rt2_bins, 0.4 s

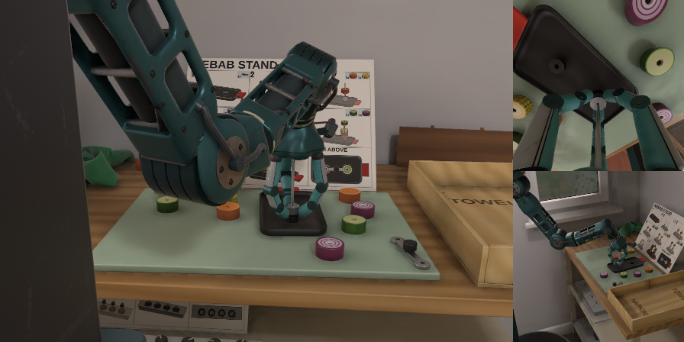R 529 -206 43, 0 -1 -100, -97 -23 0, 20, tips 0 -19 152, 15 9 152, -16 9 152. Camera -232 -166 331, 96 3 -28, 3 -100 0

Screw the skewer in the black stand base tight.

0 128 127 128 128 128 103 230 128 121 131 138 133 133 118 133 132
